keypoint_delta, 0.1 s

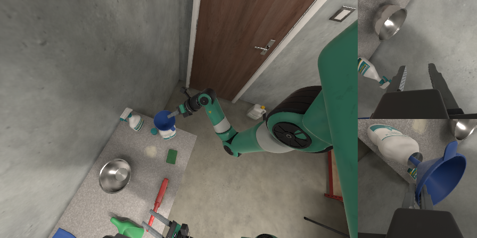R -45 604 253, -65 76 -2, -67 -59 -46, 7. L -132 637 -214, -89 16 43, -42 -68 -61, 40. Base. Head -75 69. Camera 915, 0 93 36, 100 0 0

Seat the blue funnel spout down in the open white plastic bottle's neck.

R500502500495496497505504503 B500500500 E501500
